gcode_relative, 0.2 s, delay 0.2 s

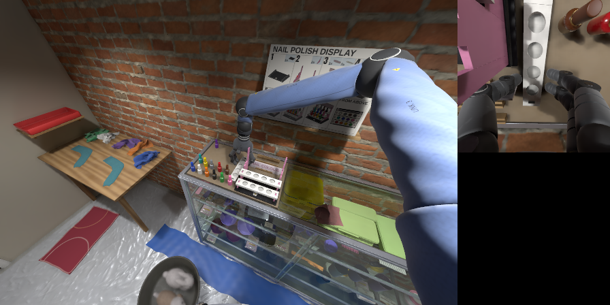R 799 -80 1130, 1 1 -100, 44 90 1, 46, tips 0 -35 176, 15 34 178, -15 34 178. Base. Head 0 40. Camera 144 -5 1769, 76 0 -65, 0 -100 0

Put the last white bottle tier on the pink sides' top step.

G91 G1 X0.1 Y0.2 Z-0.3 A0.0 B0.0 C0.0 S39.5
M100 (thumb) 0.0 3.5 1.0
M100 (index) 0.0 -4.7 0.0
M100 (middle) 0.0 -4.4 0.1
